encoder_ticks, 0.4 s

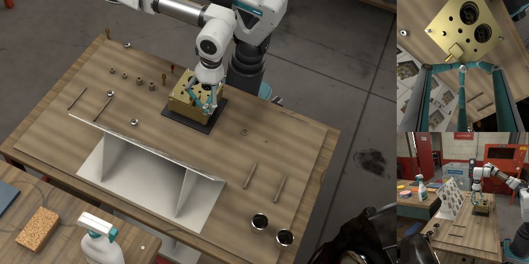R joints 129 19 -85 113 115 -93 -19, 513 57 125, 0 -1 -100, -41 91 -1, 16, tips 0 -12 198, 12 8 199, -16 6 200. Torso joints 153. Base. Camera 1302 418 1250, -51 -24 -83, -51 86 7
3518,2268,1081,3334,3356,986,1832,16,0,-12,198,12,8,199,-16,6,200,153,0,0,2048

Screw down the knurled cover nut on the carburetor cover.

3526,2268,1073,3334,3361,994,1907,18,2,4,193,-24,3,184,15,-9,186,153,0,0,2048
